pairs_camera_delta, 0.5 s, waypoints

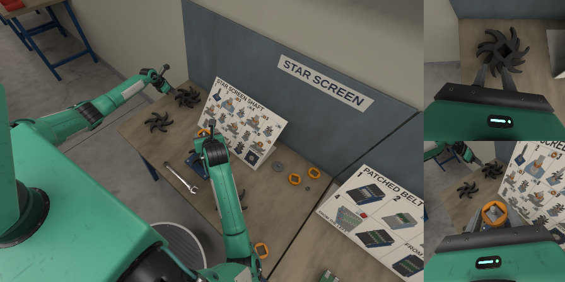R -32 -26 867, -21 -35 91, 97 -22 14, 56. L -222 -295 1231, 49 19 85, 55 70 -46, 34. Base. Camera 956, 2 -55 -83

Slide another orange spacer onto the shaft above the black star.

R: position x=-1 y=+52 z=+80 grip=-16 | L: position x=+0 y=+0 z=+0 | base forward=+0 left=+0 turn_left=+0.0
